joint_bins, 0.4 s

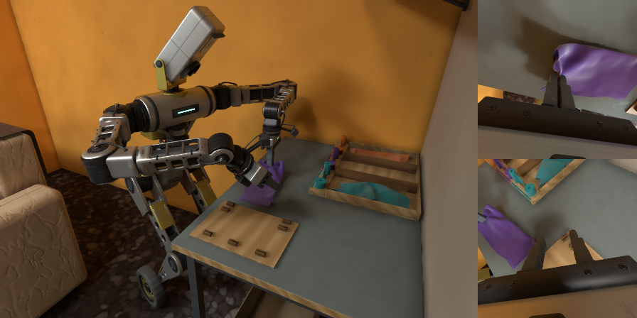R joints 87 35 -81 86 108 -54 -29, 547 -24 899, 21 71 -67, 96 -28 0, 42. L joints 93 62 -94 129 91 -88 89, 340 217 807, 0 -1 -100, 38 -92 1, 3. Torso joints 261. Base. Camera 992 -586 1321, -65 63 -44, 70 72 -1

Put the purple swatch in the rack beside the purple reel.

128 128 128 128 128 128 128 97 142 107 142 115 149 113 137 13 128 128 128 128
